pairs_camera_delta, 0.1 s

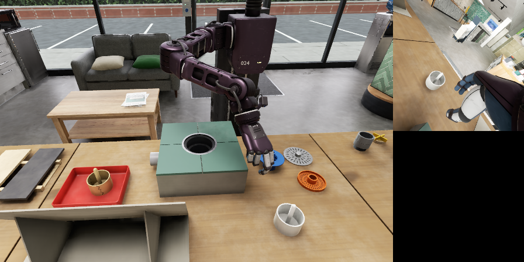R 164 87 574, 1 82 58, 40 52 -75, 40, tips 12 13 105, 20 65 105, 5 66 105, -9 34 55, -18 33 50. Base. Camera 567, -1 -82 -57

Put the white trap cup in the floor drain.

position x=+38 y=+18 z=-17 rotation rx=-0.5 ry=-1.4 rz=-0.7 grip=+1 thumb thumb_x=+0 thumb_y=+0 thumb_z=+0 index index_x=+0 index_y=+0 index_z=+0 middle middle_x=+0 middle_y=+0 middle_z=+0 ring ring_x=+0 ring_y=+0 ring_z=+0 little little_x=+1 little_y=+0 little_z=-1 | base forward=+0 left=+0 turn_left=+0.0
